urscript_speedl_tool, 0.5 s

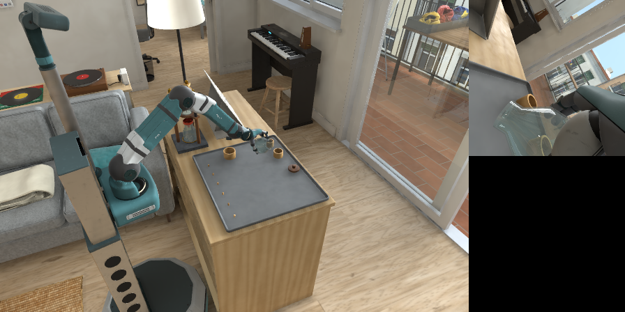R 104 1010 1376, 39 92 2, 54 -25 80, 76, tips 15 2 124, 21 94 126, 4 93 125. Base. Camera 1094, -2 62 79, 100 4 0

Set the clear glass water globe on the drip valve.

speedl(in_tool([0.002, -0.010, -0.044, -0.14, -0.30, -0.33]), a=5)
rq_move(91)
set_thumb([0.000, 0.000, 0.000])
set_index([0.000, 0.000, 0.000])
set_middle([0.000, 0.000, 0.000])
set_base([0.000, 0.000, 0.000])
